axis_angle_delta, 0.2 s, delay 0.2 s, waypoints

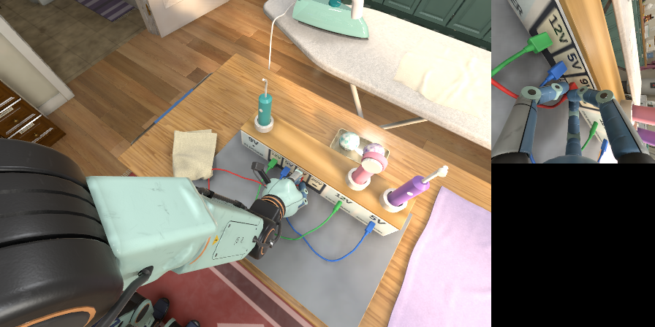R 638 -243 64, 80 -9 -59, 22 -87 44, 8, tips 0 -16 146, -2 0 137, -14 10 145. Base. Camera 364 -270 661, 37 25 -89, 51 -86 -3

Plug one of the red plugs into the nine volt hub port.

position: -1.1 -0.1 0.5; rotation: -0.36 0.25 0.90 0.1; gripper: 0.8; thumb: 0.0 -0.2 0.0; index: 0.2 0.1 0.0; middle: -0.1 0.0 -0.1
base: 0.0 0.0 0.0
